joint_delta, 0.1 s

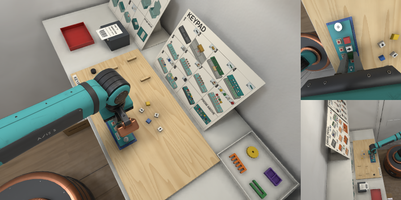R joints -11 -1 105 0 75 103, 632 107 66, 0 0 -100, 100 -4 0, 17. Camera 549 -165 721, 31 37 -87, 84 -54 7

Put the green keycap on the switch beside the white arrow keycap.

R502501499505499497515
